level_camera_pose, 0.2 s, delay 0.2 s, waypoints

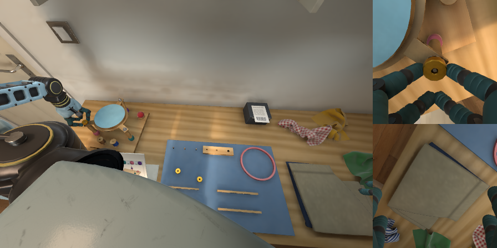R 543 426 6, 0 100 0, -52 0 85, 112, tips 19 -66 131, 19 66 131, -19 66 131, -19 -66 131. L -508 566 386, -8 100 4, -54 -1 -84, 20, tips 19 18 130, 19 -18 131, -19 -6 130, -19 6 130. Base. Head 29 57. Camera 709, 0 84 54, 100 0 0
R636606251500600500448500585112t500500500i500500500m500500500r500500500 L373642346492600504446499416020t500500500i500500500m500500500r500500500 B500500500 E500500

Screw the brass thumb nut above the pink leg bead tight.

R636606251500600501448499585112 L376641348496600508406499466005t500494498i500515495m500512494r500488494 E500499
